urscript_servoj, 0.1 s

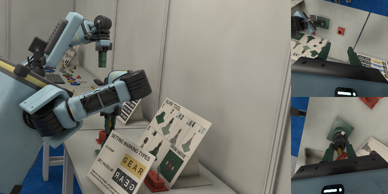R joints -28 145 68 119 113 -76 141, 419 -134 131, 0 0 -100, 90 43 0, 35. L joints 151 17 -79 65 -60 114 -138, 499 88 392, -5 -16 -99, 31 94 -17, 55. Torso joints 375. Camera -438 -1363 634, 63 74 -22, 77 -63 9
servoj([-0.4920, 2.5319, 1.1856, 2.0739, 1.9646, -1.3255, 2.4529]) # right
rq_move(173) # right
servoj([2.6391, 0.3040, -1.3771, 1.1386, -1.0479, 1.9847, -2.4038]) # left
rq_move(128) # left
set_torso([0.375])

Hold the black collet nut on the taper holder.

servoj([-0.4909, 2.5312, 1.1846, 2.0739, 1.9657, -1.3254, 2.4512]) # right
rq_move(186) # right
